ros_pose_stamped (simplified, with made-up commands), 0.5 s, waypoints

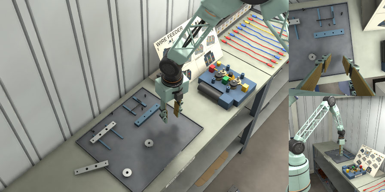R 699 190 879, 0 -2 -100, -27 -96 2, 52. Base. Camera 122 929 2099, 46 -46 -76, -73 -69 -3
pose: {position: {x: 0.6992, y: 0.1897, z: 0.8791}, orientation: {x: 0.991, y: -0.136, z: 0.001, w: 0.008}}
gripper: {position: 0.0521}
base: {forward: 0.0000, left: 0.0000, turn_left: 0.000}

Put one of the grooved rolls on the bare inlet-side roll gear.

pose: {position: {x: 0.6984, y: 0.3177, z: 0.8642}, orientation: {x: 0.999, y: -0.050, z: 0.001, w: -0.002}}
base: {forward: -0.0001, left: 0.0000, turn_left: 0.000}
